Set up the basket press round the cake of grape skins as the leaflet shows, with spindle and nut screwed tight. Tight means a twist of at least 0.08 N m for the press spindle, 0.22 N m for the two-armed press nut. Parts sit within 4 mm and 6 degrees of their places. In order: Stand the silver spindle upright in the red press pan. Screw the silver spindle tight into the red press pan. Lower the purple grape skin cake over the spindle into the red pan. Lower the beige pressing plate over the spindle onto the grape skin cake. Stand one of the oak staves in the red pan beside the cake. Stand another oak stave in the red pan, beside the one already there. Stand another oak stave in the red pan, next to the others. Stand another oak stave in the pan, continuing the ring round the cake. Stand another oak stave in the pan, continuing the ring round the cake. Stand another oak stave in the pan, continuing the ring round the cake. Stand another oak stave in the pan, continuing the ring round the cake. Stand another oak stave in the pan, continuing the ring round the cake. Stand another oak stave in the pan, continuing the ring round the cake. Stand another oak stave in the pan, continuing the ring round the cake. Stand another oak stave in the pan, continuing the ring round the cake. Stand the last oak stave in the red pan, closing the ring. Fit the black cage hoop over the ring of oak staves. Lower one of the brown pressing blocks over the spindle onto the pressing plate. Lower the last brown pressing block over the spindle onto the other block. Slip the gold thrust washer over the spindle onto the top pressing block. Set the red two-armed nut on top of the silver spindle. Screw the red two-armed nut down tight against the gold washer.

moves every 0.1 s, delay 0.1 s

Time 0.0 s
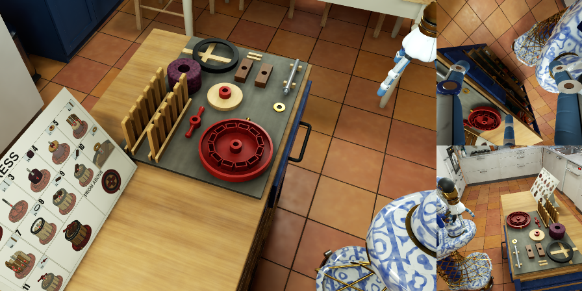C552 R620671440500600499498499400142t500418647i571541647m429541647e661611370

hold
R500498500
R500491500e500492500
R500483500e500483500
R500478500e500478500
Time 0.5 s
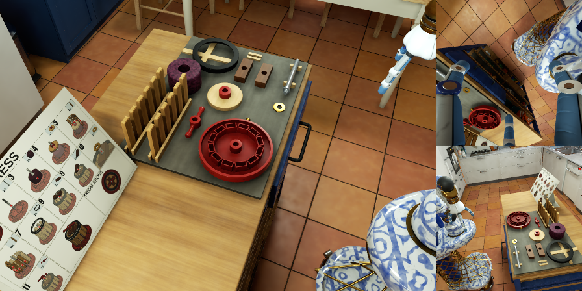C552 R620667440500600499498499400142t500418647i571541647m429541647e661608370

R500474500e500479500
R500475500e500479500
R500479500e500479500
R500480500e500479500
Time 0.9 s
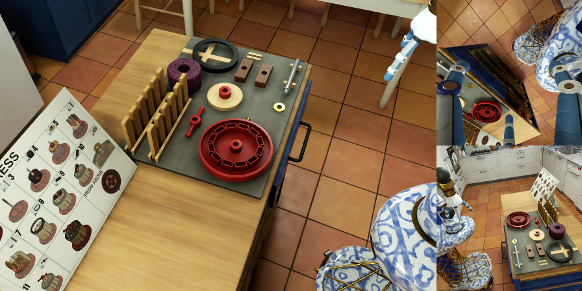C552 R620657440500600499498499400142t500418647i571541647m429541647e661598370

R500480500e500479500
R500479500e500479500
R499481500e500479500
R499487500e500481500
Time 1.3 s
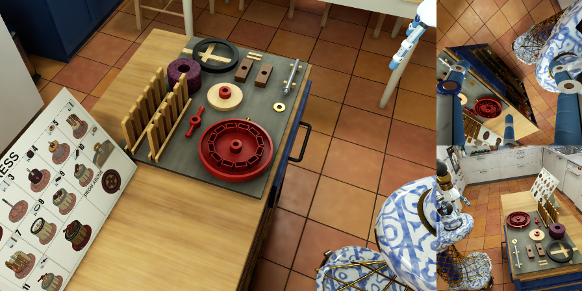C552 R620648440500600499498499400142t500418647i571541647m429541647e661589370

Re500489500
hold
hold
hold
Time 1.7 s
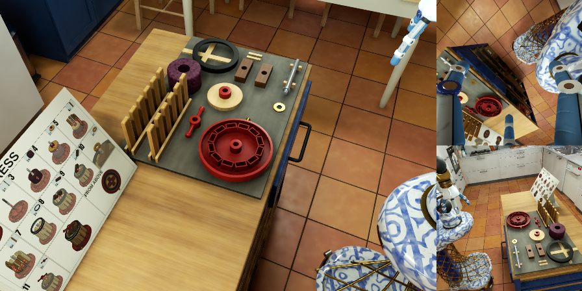C552 R620647440500600499498499400142t500418647i571541647m429541647e661586370

R500499500
B501500499
B505497495
B513491487
B522485479
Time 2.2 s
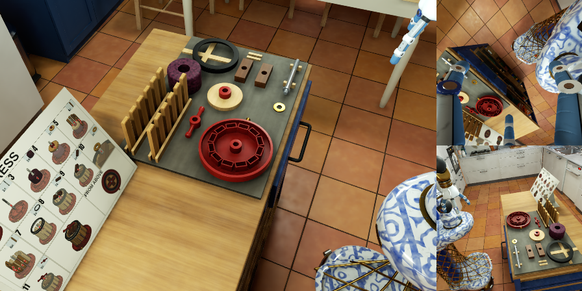C552 R619646442500600500496500400142t500418647i571541647m429541647e659586372

B529480471
B535475464
B540471459
B543469456
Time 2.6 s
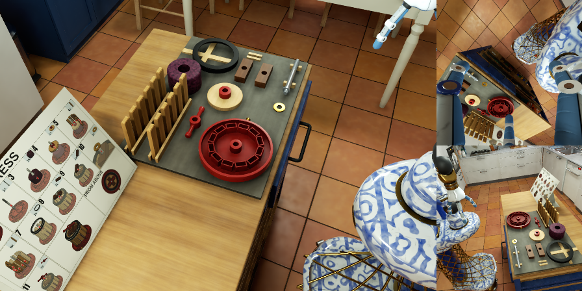C552 R612646457500600499485499401142t500418647i571541647m429541647e645586383

B544469455
B544469455
B541470458
B538472461
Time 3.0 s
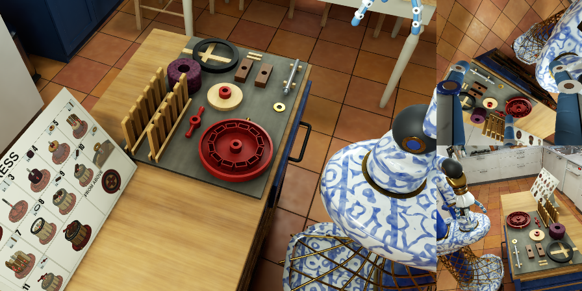C552 R606646477500600499472499404142t500418647i571541647m429541647e628586399

B532478468
B526483475
R501499498 B518488482
B509494491
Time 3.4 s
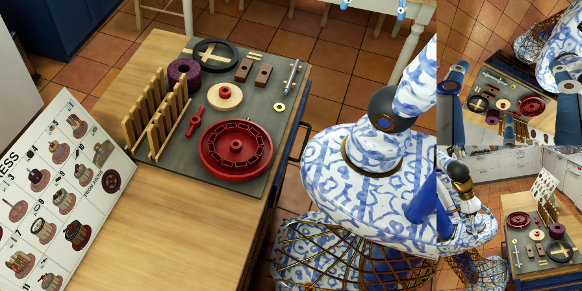C552 R603646489500600499465499406142t500418647i571541647m429541647e619586409

hold
hold
hold
hold
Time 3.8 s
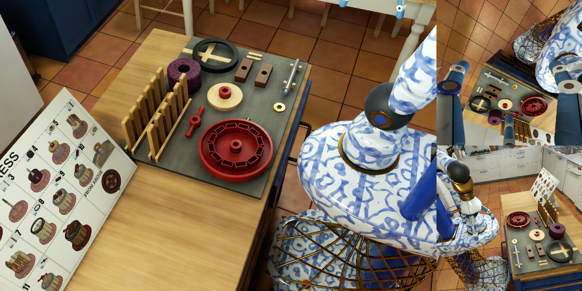C552 R603646489500600499464499407142t500418647i571541647m429541647e619586410

hold
R497500501498507501500t500501500i499500500m501500500
R494501504496517501500t500507500i494497500m506497500
R490501507492529501500t500512500i490494500m510494500
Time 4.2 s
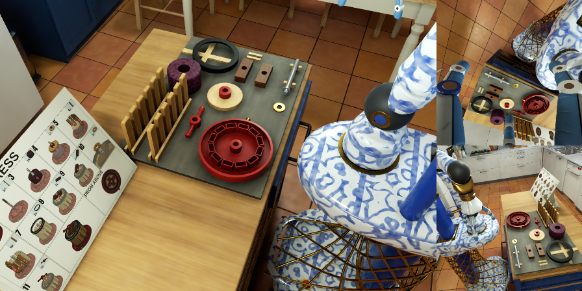C552 R602647490499600496453496412142t500420647i569540647m431540647e616586412

R486501508489539501500t500511500i491494500m509494500
R484502509487545499500t500509499i491495499m509495499
R483503510485547497500t500506500i491495500m509495500
R483503510484547495500t500505500i490495500m510495500
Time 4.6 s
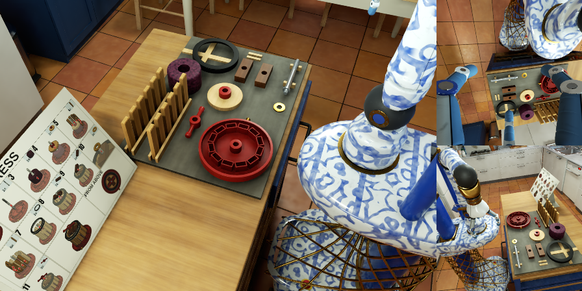C552 R595647493493598480409485460115t500434647i556533647m444533647e601585424

R483502510484547492500t500505500i490494500m510494500
R483502509483545490500t500507500i496498500m504498500
R484503509482545489500t500508500i496498500m504498500
R484503510481544487500t500508500i497498500m503498500
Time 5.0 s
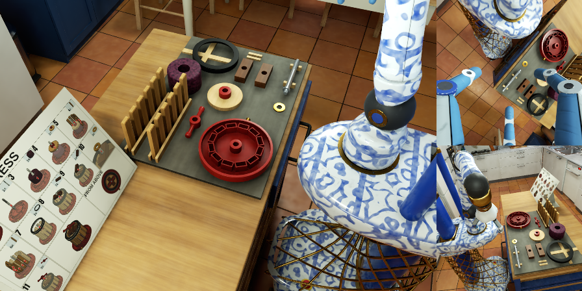C552 R588648497487592462405500531098t500442647i548528647m452528647e588589439

R484503509481542485500t500502500i491494499m509494499
R486502507484535486500t500498500i499499500m501499500e486514526
R489502505487526488500t500502500e510506518
R491502505488523489500e530501515
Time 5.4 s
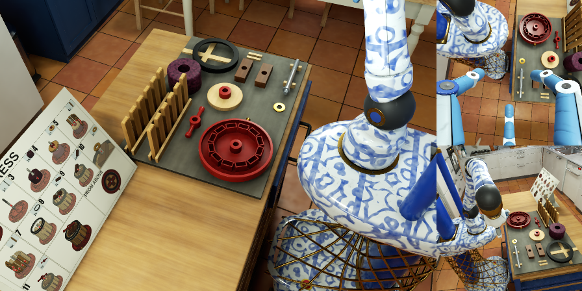C552 R581649500483584449437531571090t500444647i545526647m455526647e583594451

R490504506487526487500e536502517
R485512508483532482500e531508523
R483525508482532481500e520513526
R486541508486524485500e506515523
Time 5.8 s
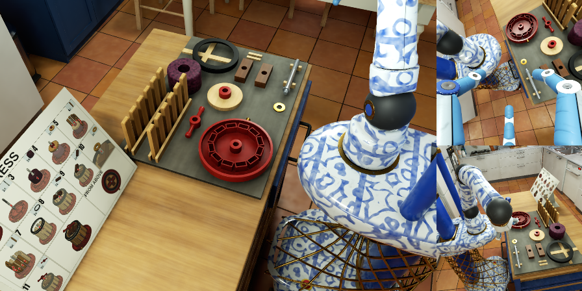C552 R575654503478575438482560578090t500447647i546526647m454526647e595598461

R488550506491515490500
R490552504495509494500
R492551504497507496500
R492551504497507496500
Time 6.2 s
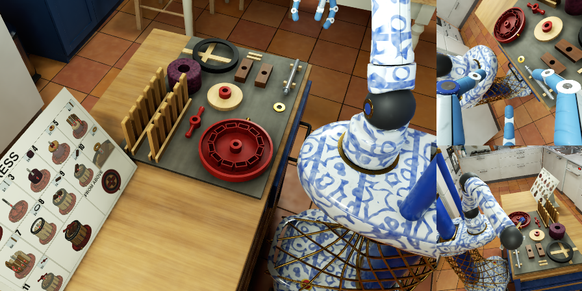C552 R571677505476571433503569572090t500447647i546526647m454526647e593605470

R492552504497506495500
R492552504497506495500
R492550504497506495500
R492550504497506495500
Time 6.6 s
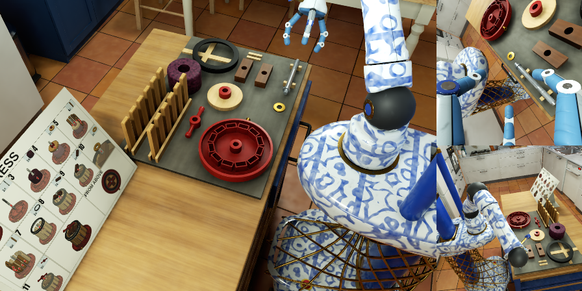C552 R567699506475568431515573567090t500447647i546526647m454526647e589615480

R493545503497505496500
R495532502498504497500
R497519501
R499508501501501499500
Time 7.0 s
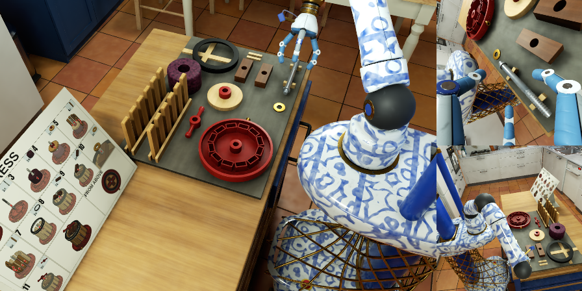C552 R565714507475566430522575563090t500447647i546526647m454526647e587625486

hold
hold
R500500500500500500500
hold
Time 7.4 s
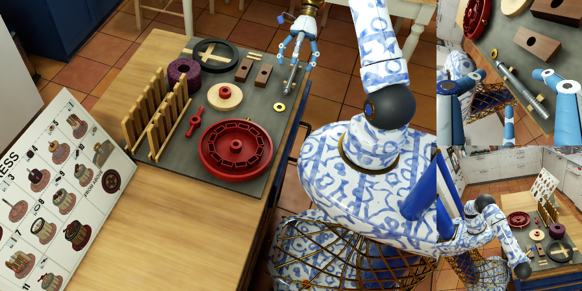C552 R565715508475567430523574563090t500447647i546526647m454526647e587625486

hold
R500499499t500519500i487493500m513493500
Ri489494501m511494501
Ri489494501m511494501
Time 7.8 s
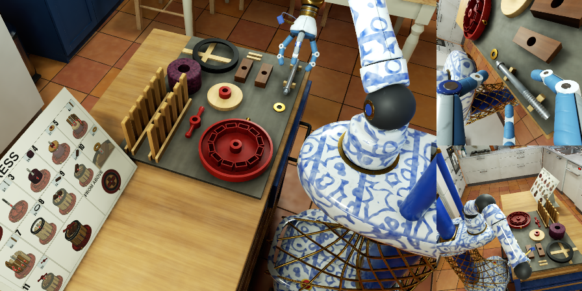C552 R565715507475567430523574563069t500461647i538522647m462522647e587625486

Ri490494500m510494500
Ri489494500m511494500
Ri489494499m511494499
Ri490494499m510494499
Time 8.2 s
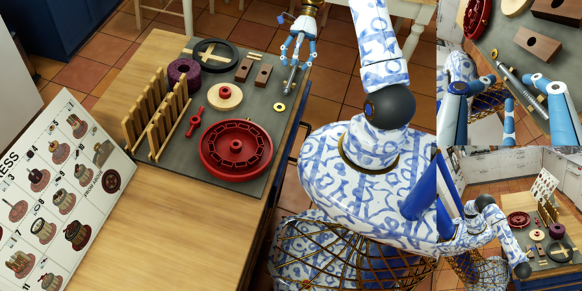C552 R565715507475567430523574563048t500466647i527516647m474515647e587625486

hold
hold
hold
hold
R501506501
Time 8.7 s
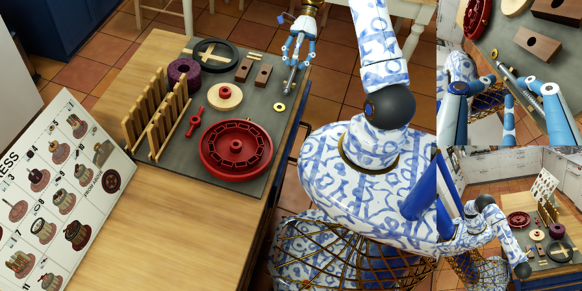C552 R565715507475567430523574563038t500466647i520512647m480512647e587625486

R501512501
R501516501
R501518501
R500516500
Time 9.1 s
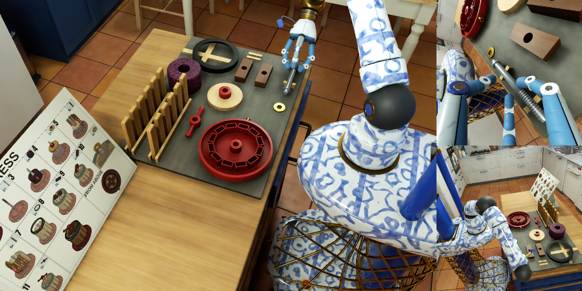C552 R565720508475567430523574563037t500466647i520511647m480511647e587629488

R500512500
R500506499
hold
hold
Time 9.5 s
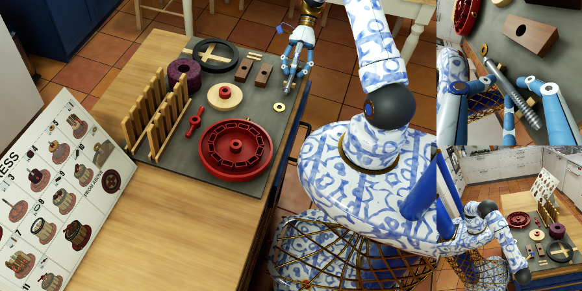C552 R565725508475567430523574563037t500466647i520511646m480511646e587631489

Rt500503500i498499500m502499500
Rt500505500i496498500m504498500
Rt500505500i496498500m504498500
R500500500t500505500i496498500m504498500
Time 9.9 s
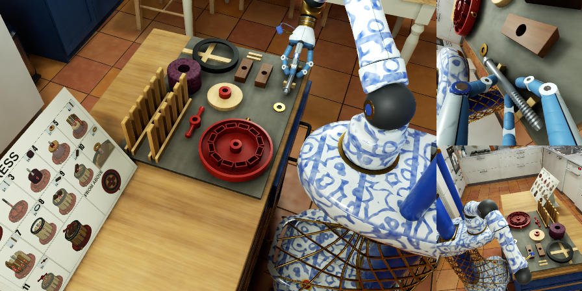C552 R565725508475567430523574563030t500470647i517510647m483509646e587631489

Rt500505500i496498500m504498500
Rt500505500i496498500m504498500
Rt500505500i496498500m504498500
Rt500505500i495498500m504498500
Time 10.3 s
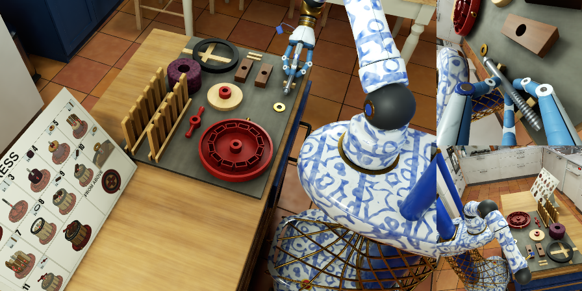C552 R565725508475567430523574563020t500476647i513508647m487507647e587631489

Rt500505500i499500500m501500500
R500500500t500501499i498499499m501499499
Rt500510495i487492492m513493492
Rt500519490i475486483m524486483
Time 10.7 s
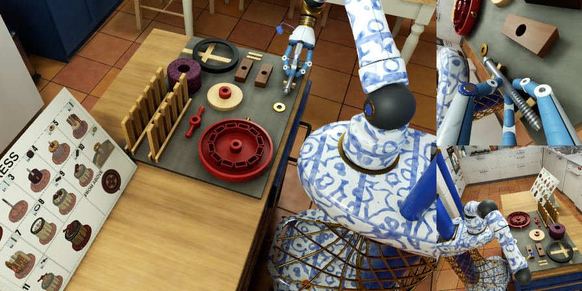C552 R565725508475567430523574563016t500479646i512507647m488506646e587631489

Rt500525487i469482475m531483476
hold
Rt500522488
hold
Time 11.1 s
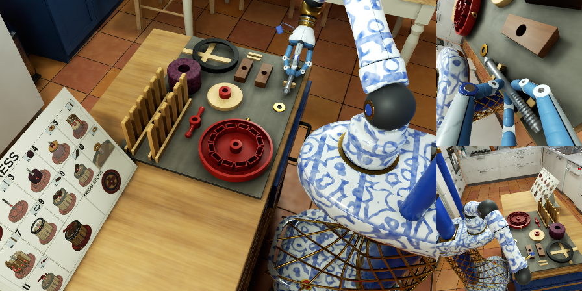C552 R565725508475567430523575563013t500481645i511506646m489505646e587631489

R500498500m530485477
R500490500
R500480500501499501500t500519490i473485479m527487480
R498469496503495504500t500512494i477488484m522490485
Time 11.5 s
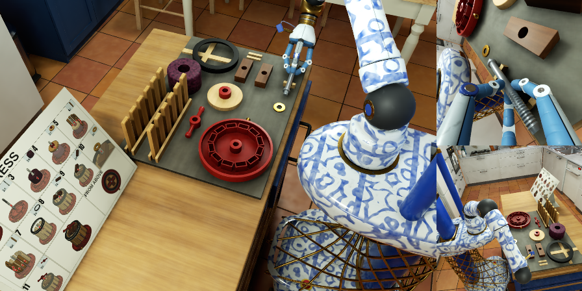C552 R565721508475567430522574563011t500484644i511506646m490505645e587628488

R494463490506489508500t500513494i475487483m523489484
R487468481512478516500
R482478473516467524500t500515492i472486479m526488481
R481483469517461526500t500518490i470485476m529487478
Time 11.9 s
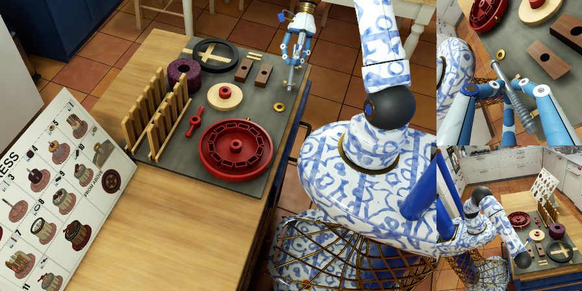C552 R560708500479573435483563576011t500483645i511506646m490505645e587613477

R481483469516459525500t500519490i469484475m530487477
R480483470514458524500
R480483469513457523500
R480483469512457522500t500518490m530487476
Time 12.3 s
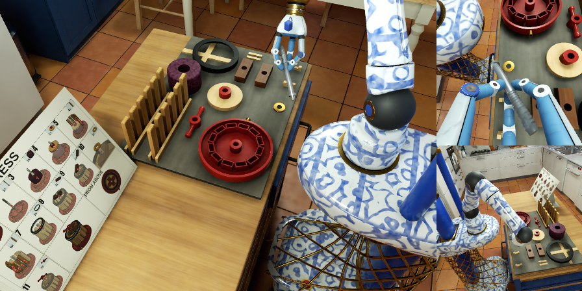C552 R552702487490581443421529555010t500484645i511506646m490505645e588601464

R480483469511456521500i469485474
R480484469509455519500e502485477
R480484469507454518500
R481484469506453517500
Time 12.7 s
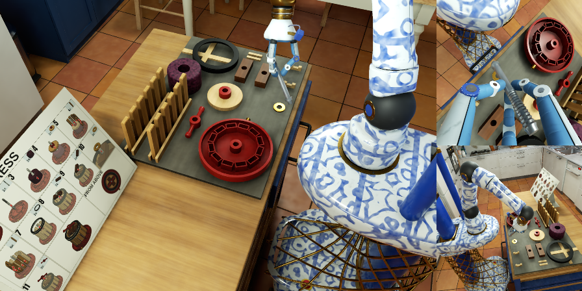C552 R544695473501588452400496492010t500484645i511506646m490505645e588594453

R480484468505453516500
R480484468503453515500i468485475m531488477
R481485470502452513500
R482487471501451512500
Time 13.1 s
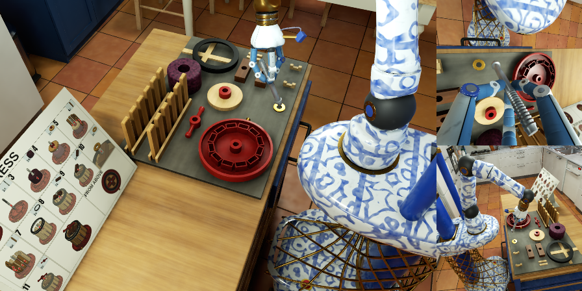C552 R535689460512592462435479427010t500484644i511506646m490505645e587591444

R482489472499452511500
R483492474497451510500
R485494476496451508500
R485495476495451507500
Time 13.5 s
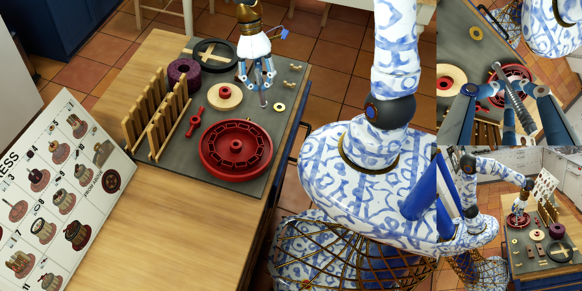C552 R528685448523593472505470405010t500484644i511506646m490505645e583591442

R485496476494451506500
R484498476493451505500t500517491i468486474m531488476e484510513
R484500474491452503500
R481504469491458501500
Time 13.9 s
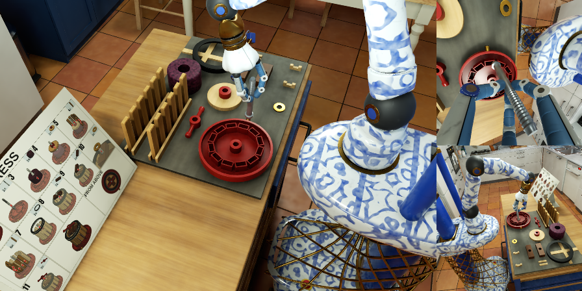C552 R522685438534593483569464438010t500484645i510506646m490505645e576595447

R479508466492465501500
R482509471494475501500
R488508479496485500500
R494504489498493500500t500516491i467485473m532488476
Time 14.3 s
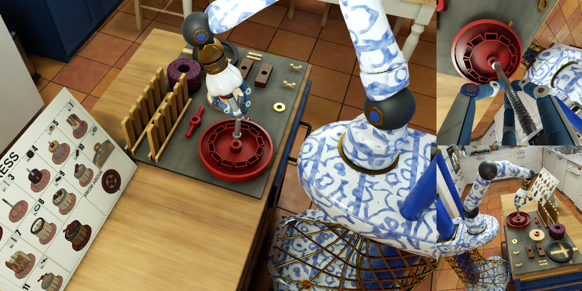C552 R514689426539591489587459474010t500484645i510506646m490505645e564602450

hold
hold
hold
hold
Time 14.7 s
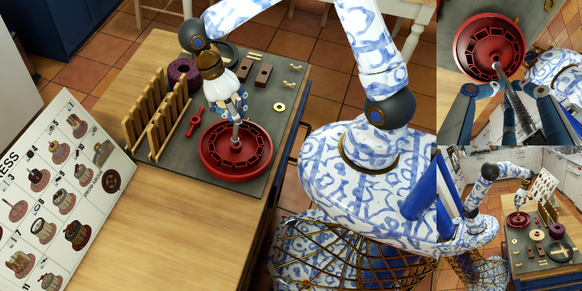C552 R514689425539591490588459475010t500484645i510506646m490505645e563602450

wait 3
R499499501
Rt500515492i467486473m532489475
R500499500
hold
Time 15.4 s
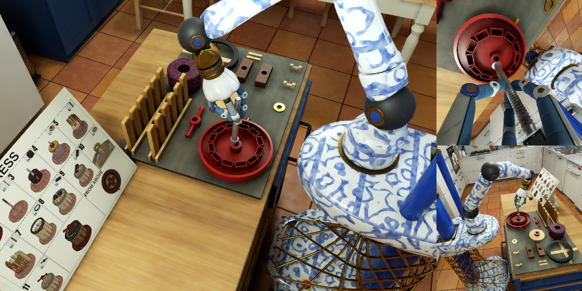C552 R514689425539591490588459475010t500484645i510506646m491506645e563602450

R501501501
R502505503502499498500
R502507504
R501507502501500499500
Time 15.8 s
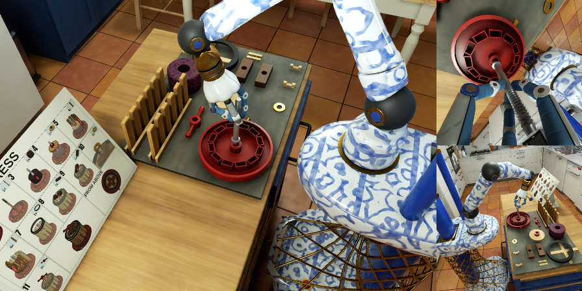C552 R514691426541591492587458475010t500484645i510506646m491506645e562603450

R501506501
R500505500
R500503499
hold
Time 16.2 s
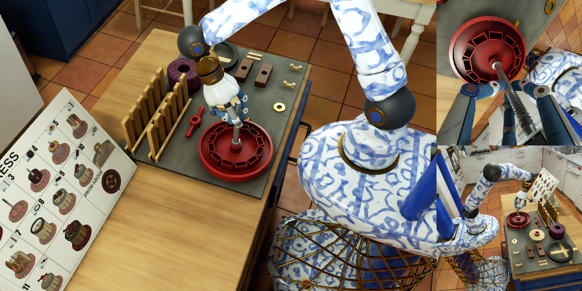C552 R515693426541591492587458475010t500484644i510507646m491506645e561604451

Rt500514493m532489476
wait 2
R501501500t500507497i481492489m517493490
Rt500501500i499500500m501500500
Rt500499500i501500500m499500500
Rt500499500i501501500m499501500
Rt500498499i501501499m499501499
R501501500t500497500i502501500m499501500
Rt500497500i502501500m498502500
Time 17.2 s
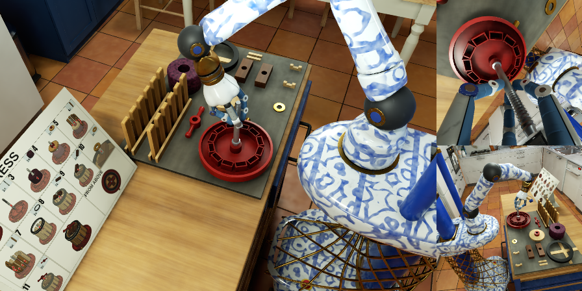C552 R515693426541591492587458475016t500481644i513508646m488507645e561604451

Rt500497500m499501500
R500499500501500503500t500499500i501501500m499501500
R501499500502500508500t500499501i504502500m495502500
R502499500503500516500i504502500m495503501
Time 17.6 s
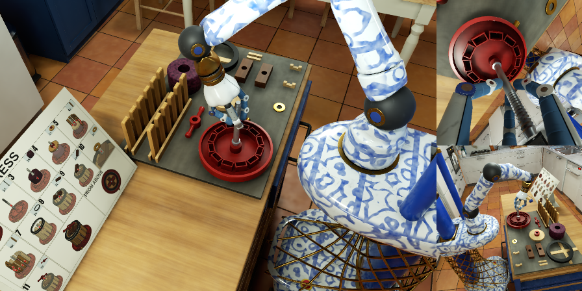C552 R515694426538592493589461475020t500479645i514509646m487508645e564601450

R502498500505500523500t500500501i504502500
R503498499505500523500t500500501m497502501
R502498499504500519500
R500499501502500512500m499500500
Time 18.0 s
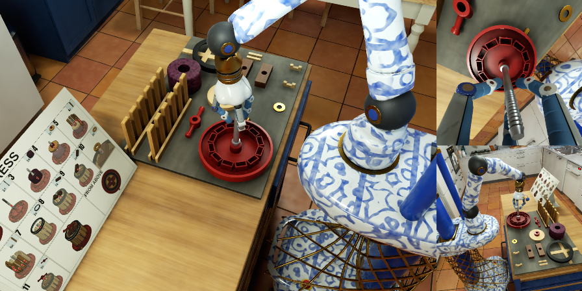C552 R515693426508600499596492473027t500478646i518511646m482511646e581590439

R500500501501500505500
hold
hold
hold
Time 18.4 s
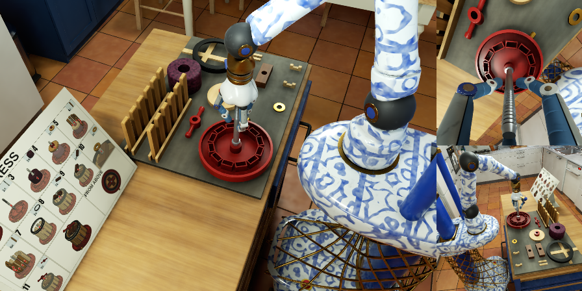C552 R515693427501600500596499473028t500478646i519511646m481511646e583589436

R501499500t500504500i496498500m504498500
hold
Rt500504500i496498500m504498500
R500500500499503500500t500504500i496497500m504498500
R500500500499517500500t500504500i496497500m504498500
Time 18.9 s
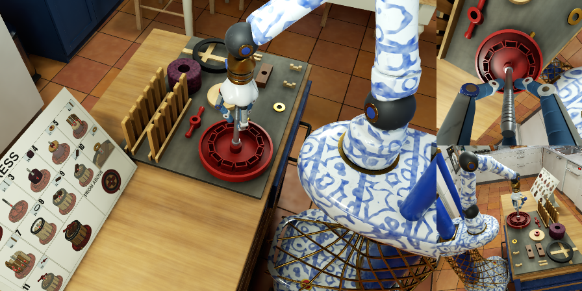C552 R515693427501600500596499473019t500482646i515509646m485509646e584589436

R500500500500533500500t500504500i496497500m504497500
R500500499501545500500t500499500i496497500m504497500
R500500500500552500500t500501499i498499499m501499499
R500500500500556500500t500508496i491496495m508495495
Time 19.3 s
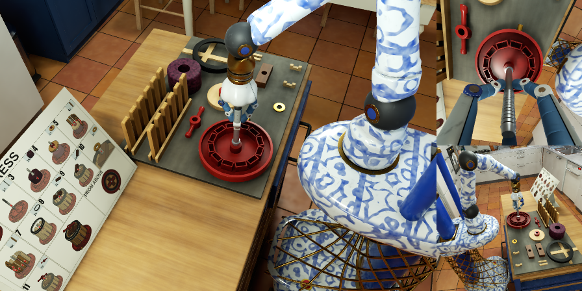C552 R515693426500600500568500427013t500484647i512506647m488507647e584588431

R500500500500557500500t500514493i484493490m514491490
R500500500500557500500t500517492i480490487m519487487
R500499500500556500500
R500499500500556500500t500515492i481491488m518486487
